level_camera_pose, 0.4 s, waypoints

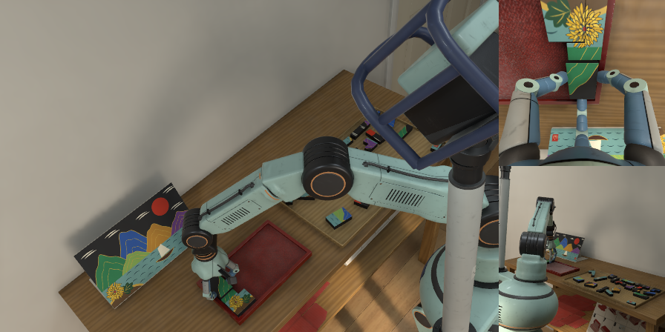R -247 1186 692, 0 100 0, -97 0 -24, 48, tips 0 -32 147, 29 16 146, -27 16 146. Base. Camera 1221, -10 73 68, 99 13 0
R438797423500600500403500476048t500500500i500500500m500500500 B500500500

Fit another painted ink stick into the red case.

R439797421500600500403500476033t500504499i496497499m503498499
